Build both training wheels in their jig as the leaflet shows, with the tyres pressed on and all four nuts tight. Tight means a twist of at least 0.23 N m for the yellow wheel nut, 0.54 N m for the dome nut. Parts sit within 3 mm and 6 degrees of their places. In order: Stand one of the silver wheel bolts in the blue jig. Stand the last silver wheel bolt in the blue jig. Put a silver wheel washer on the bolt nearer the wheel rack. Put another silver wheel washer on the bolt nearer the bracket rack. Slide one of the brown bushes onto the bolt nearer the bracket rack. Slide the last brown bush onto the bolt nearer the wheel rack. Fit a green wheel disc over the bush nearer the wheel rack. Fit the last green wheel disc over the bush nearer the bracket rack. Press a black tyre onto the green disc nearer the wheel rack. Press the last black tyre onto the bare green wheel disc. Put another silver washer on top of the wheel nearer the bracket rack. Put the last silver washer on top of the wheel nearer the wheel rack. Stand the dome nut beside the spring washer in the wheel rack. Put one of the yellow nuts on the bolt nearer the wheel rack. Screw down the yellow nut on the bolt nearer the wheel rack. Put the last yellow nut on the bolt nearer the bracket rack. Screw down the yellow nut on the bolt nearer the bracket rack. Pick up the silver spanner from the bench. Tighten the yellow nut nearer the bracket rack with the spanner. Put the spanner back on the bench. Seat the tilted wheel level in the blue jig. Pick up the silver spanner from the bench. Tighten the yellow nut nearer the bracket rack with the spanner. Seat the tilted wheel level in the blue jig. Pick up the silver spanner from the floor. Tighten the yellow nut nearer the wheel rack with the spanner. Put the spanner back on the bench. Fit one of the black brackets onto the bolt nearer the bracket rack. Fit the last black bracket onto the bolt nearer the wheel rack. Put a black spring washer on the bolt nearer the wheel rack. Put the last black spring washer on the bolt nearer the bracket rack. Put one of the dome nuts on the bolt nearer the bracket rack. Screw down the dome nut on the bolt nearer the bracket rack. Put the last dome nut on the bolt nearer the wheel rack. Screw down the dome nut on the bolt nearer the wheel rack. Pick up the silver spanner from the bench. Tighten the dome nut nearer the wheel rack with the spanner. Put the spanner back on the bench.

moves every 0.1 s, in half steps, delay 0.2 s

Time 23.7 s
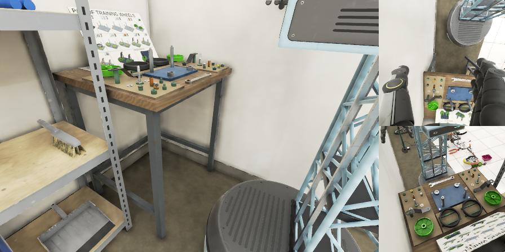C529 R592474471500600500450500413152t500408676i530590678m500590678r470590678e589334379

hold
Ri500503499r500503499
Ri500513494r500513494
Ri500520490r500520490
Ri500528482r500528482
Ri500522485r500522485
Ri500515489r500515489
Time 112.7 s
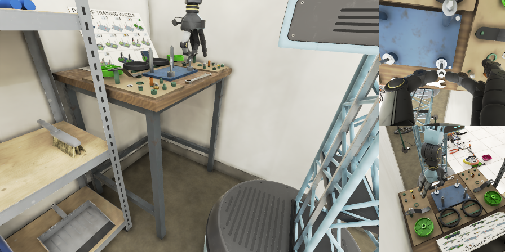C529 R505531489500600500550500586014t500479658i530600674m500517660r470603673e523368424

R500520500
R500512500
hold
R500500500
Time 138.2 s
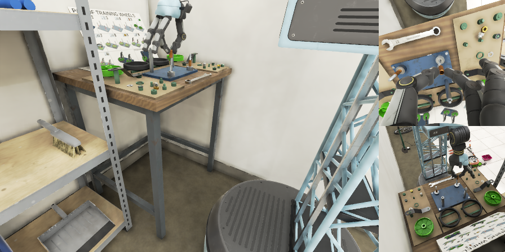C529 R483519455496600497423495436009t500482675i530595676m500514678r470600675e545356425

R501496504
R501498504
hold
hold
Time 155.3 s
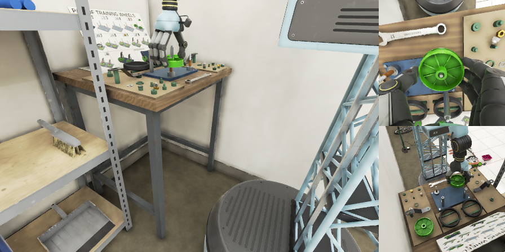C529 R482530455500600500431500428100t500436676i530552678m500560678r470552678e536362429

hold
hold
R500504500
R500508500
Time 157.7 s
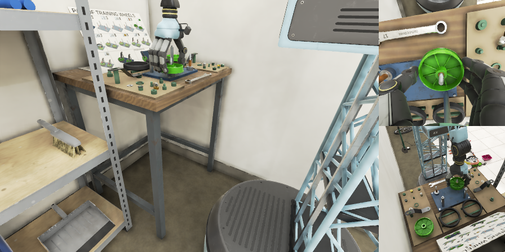C529 R482536455500600500431500428104t500434676i530554678m500561678r470553678e532366431

Rt500494500i500509500m500506500r500509500
Rt500492500i500514500m500509500r500514500
Rt500491500i500515500m500511500r500515500
Rt500491500i500512500m500509500r500512500
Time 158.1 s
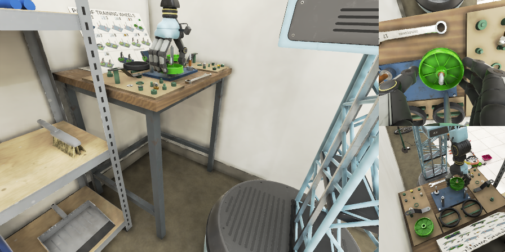C529 R482536455500600500431500428111t500431676i530559678m500565678r470559679e532366431

Rt500495500m500505500
Rt500498500m500501500
Rt500501500m500499500
hold
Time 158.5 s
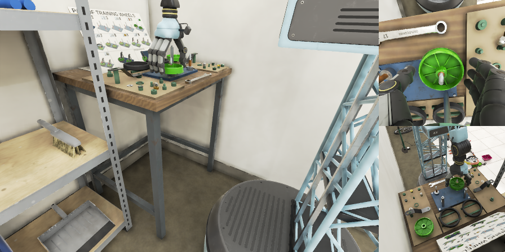C529 R482536455500600500431500428129t500423676i530573679m500575678r470572679e532366431

Rt500501500
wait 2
R500480500
R500460500
R502448500
R502450500
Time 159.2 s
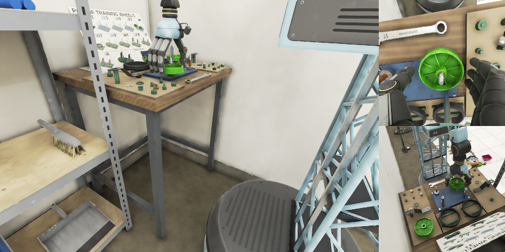C529 R482534455500600500431500428126t500424676i530573679m500574678r470573679e535363429

R502454511500502500500
R504454521498504500500
R505456526498506500500
R506458532500506500500
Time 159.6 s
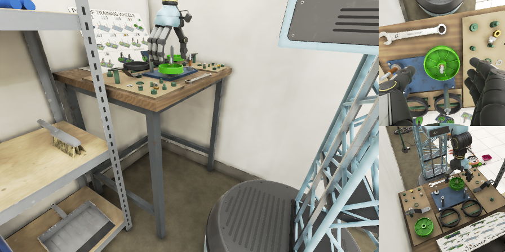C529 R482524457500600501430500428126t500424676i530573679m500574678r470573679e541358426

R508466553500512500500
R509472577500518500500
R514478593500522500500
R512478592500522500500
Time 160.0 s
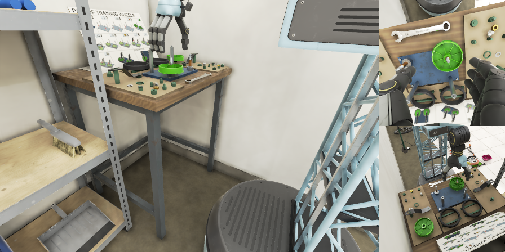C529 R484516465500600500425500433126t500424676i530573679m500574678r470573679e546357428

R507486587500520500500
R499494586500518500500
R496500583500516498500
R496500583500516498500
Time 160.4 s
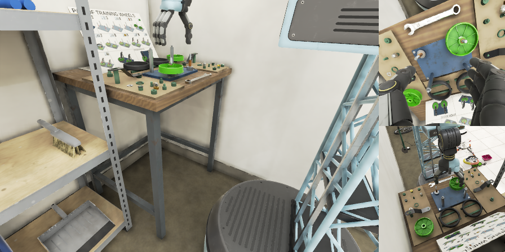C529 R486512484500600500416500445126t500424676i530573679m500574678r470573679e548360434

R498502583502514500500
R498502583502514500500
R498500583502516500500e487532532
R496500583502516500500
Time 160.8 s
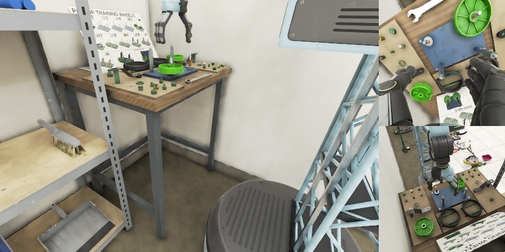C529 R485513501500600500411500454126t500424676i530573679m500574678r470573679e546367442

R498500583500516500500
R498500583500516500500
R498500583502516500500
R496502581502514500500
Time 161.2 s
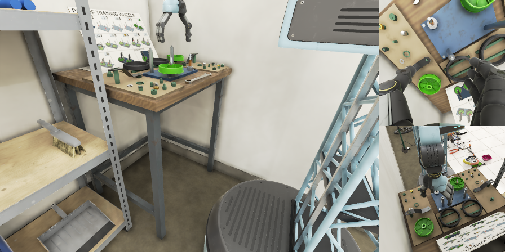C529 R484512518501600499406500465126t500424676i530573679m500574678r470573679e544374449

R496510583502514500500
R495524587502514500500
R496532589502516500500
R498536583502514500500
